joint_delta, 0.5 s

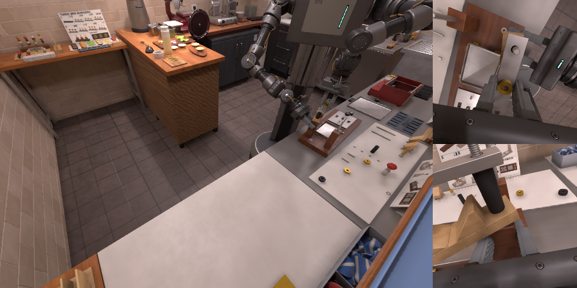R joints 40 16 -78 80 -7 -8 44, 549 99 978, 42 83 -37, 89 -45 0, 32. L joints 100 13 -119 102 -62 5 -22, 496 117 1080, 0 0 -100, -32 -95 0, 25. Torso joints 935. Base. Camera 1437 -86 1580, -65 -27 -71, -39 92 0

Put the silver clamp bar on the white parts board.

R499498499497501502499491 L530555504553490507560475 T502 B500500500
